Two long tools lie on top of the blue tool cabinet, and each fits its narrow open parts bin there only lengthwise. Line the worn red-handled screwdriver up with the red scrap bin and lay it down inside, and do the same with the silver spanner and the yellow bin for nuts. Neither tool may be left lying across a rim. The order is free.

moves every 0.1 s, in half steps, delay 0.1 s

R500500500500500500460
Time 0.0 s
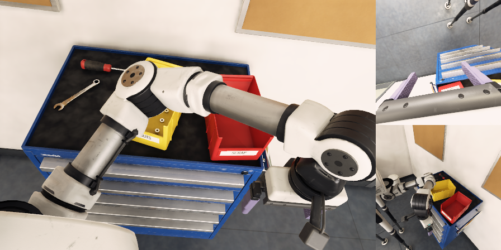C553 R553617290500600500400500505110e488594341

R495500504500498500460
R486500513500496500460e477488508
R466500536500488500500e442474518
R443500562502480501460
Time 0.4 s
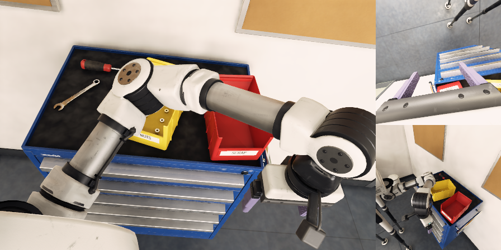C553 R550617293500600500400500501084e483592343

R426502585503472499500
R419504597503470499500e374484533
R416504602502468501500
R414498601502468501500
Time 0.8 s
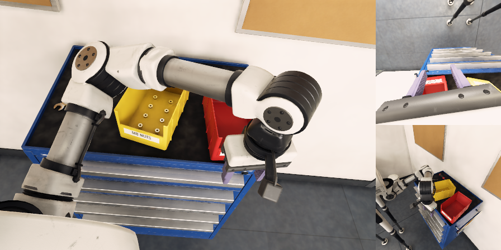C553 R537617309501600502401501483059e466590349

R415500599502468501500
R417502600503468502500e383492497
R415502599503468504500e381480484
R415500599503468504500
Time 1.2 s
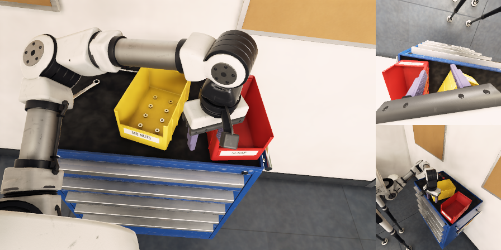C553 R517618332499600503409501459059e435589350

R417498600502468501500
R418498603502468501500e412494474
R414496601503468502500e414478461
R411494599503468504500
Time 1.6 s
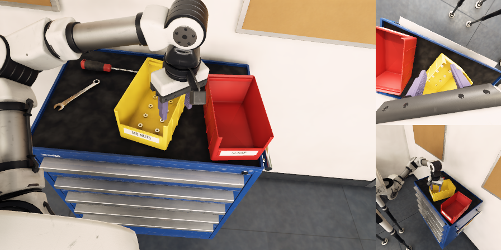C553 R500617353497600504421500439059e416588345

R412496597503468504500
R414500601503466502500
R414504601503468502500
R414506601503468504500
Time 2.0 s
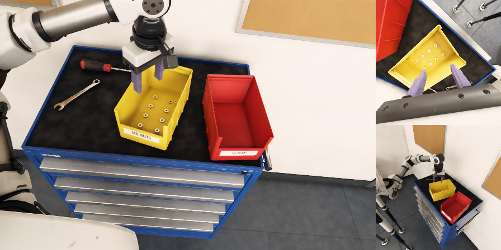C553 R484617370495600505435500424059e408589342

R414516601503468504500
R418530599503470502500
R421546593502472501500
R426558589501472503500e485504494
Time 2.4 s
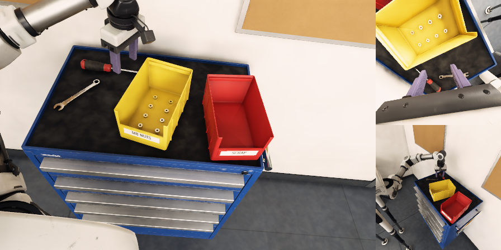C553 R465622393493600504455500411059e401593340

R428564588503470504500
R427564587503472504500
R424564588503472502500
R423564590503472502500
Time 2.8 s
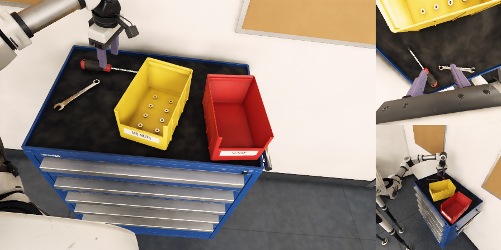C553 R451633408491600502471499404059e399595340

R427560587503472504500
R428558584501474503500
R444548567501478503500
R464534544502486501500
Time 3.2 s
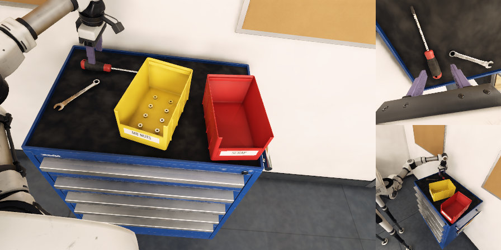C553 R434647427489599500492499400059e404603345

R487518523
hold
R503502502502500501500
hold
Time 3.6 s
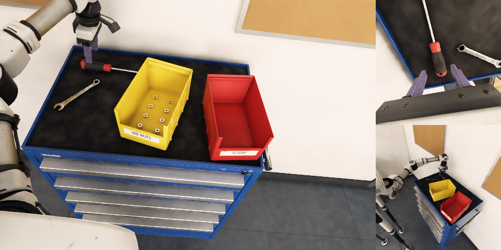C553 R432649430488599501495500400059e405604347

hold
R501514498
R505536496
R507554495
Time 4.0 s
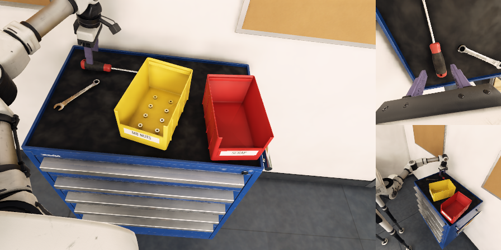C553 R433652429488599501495500400059e404606346

R506556497
R503544499
R500530500
R500516500
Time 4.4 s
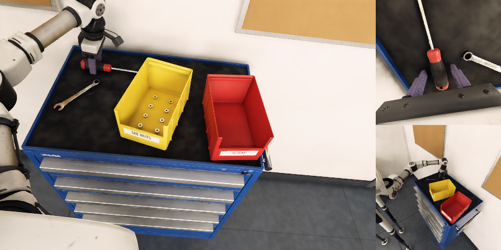C553 R434661429488599501495500400059e403610346

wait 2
R500500500500500500460
R500500500500500500460
R500500500500500500460
hold
R500500500500500500460
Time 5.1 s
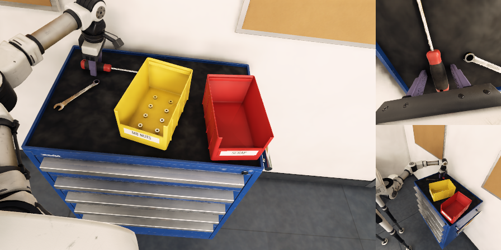C553 R434662429488599501495500400058e403610346

R500500500500500500460
R500500500500500500467
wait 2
R500492500
R500480500
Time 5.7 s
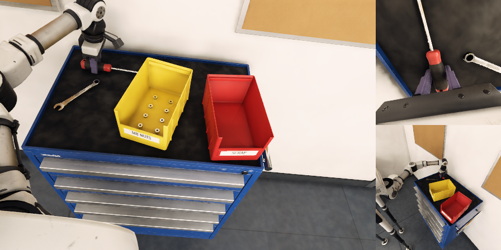C553 R434662429488599501495500400033e403610346

R507450495500496500500
R519414486500492500500
R540390474500484500500
R561390460500476500500
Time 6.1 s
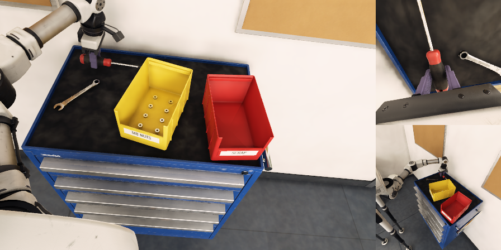C553 R435653428488599501497501400033e404606346

R579402452498468499500
R587410445498464499500
R595428440498460499500
R602450435500456500500
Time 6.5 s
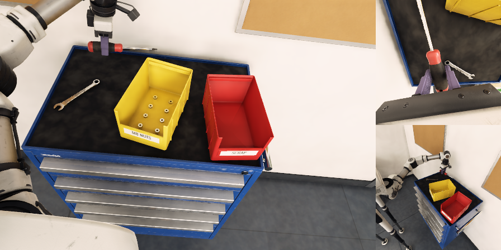C553 R452630417488599498521500402033e411593345

R608474432500454500500
R612492429500452500500
R613500428498452499500
R615502429498452499500
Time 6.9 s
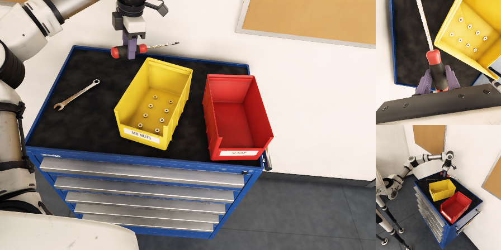C553 R474625403489599494552501414033e418589346

R616502427498450499500
R616502422500450500500
R617500421501452498500
R620498424501452498500
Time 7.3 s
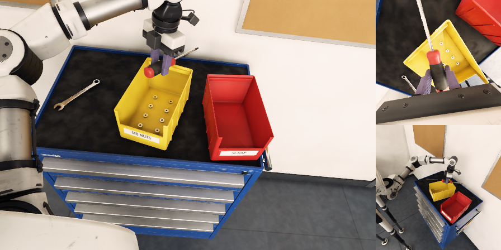C553 R498626388492599491578501437033e428585348

R618498428498450499500
R618498428500450500500e573500508
R618498428501452498500
R618498428501452498500
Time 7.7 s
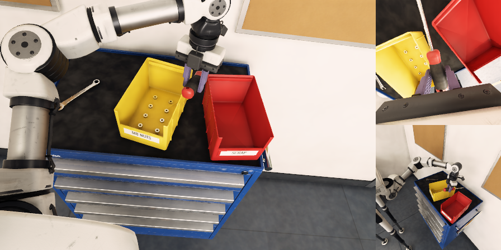C553 R522625373495599489594501467033e443584349

R613498432500452500500e583506498
R607500436500454500500e580518501
R583502450501464498500
R552498467501476498500
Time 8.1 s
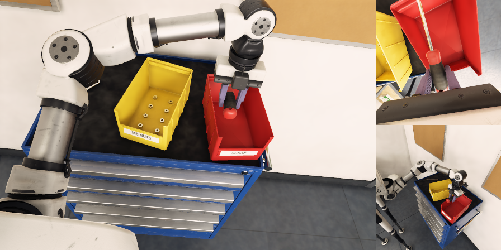C553 R545625359499599488600501499033e459585348

R525498484500488500500
hold
R503500499
R500498500501500498500
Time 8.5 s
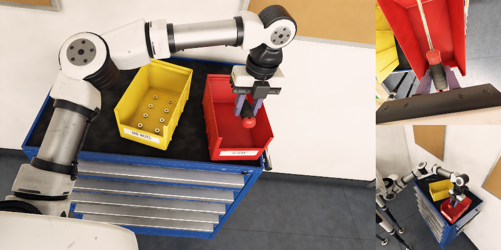C553 R550625356500599488600501507033e462585348

hold
hold
R499518502
R498544503
